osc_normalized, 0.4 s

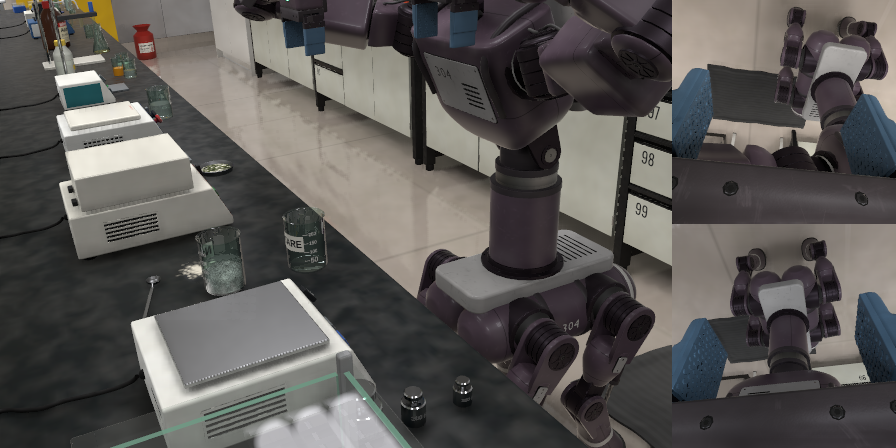R 524 -74 330, 0 0 -100, 0 -100 0, 94. L 444 299 386, 2 0 -100, -2 -100 0, 94. Camera 1030 1217 574, -35 -84 -42, -91 42 -7

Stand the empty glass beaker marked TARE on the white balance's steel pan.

[0.000, 0.001, 0.000, 0.000, 0.000, 0.000, -1.00, 0.332, -0.189, -0.401, -0.033, -0.145, -0.157, -1.00]
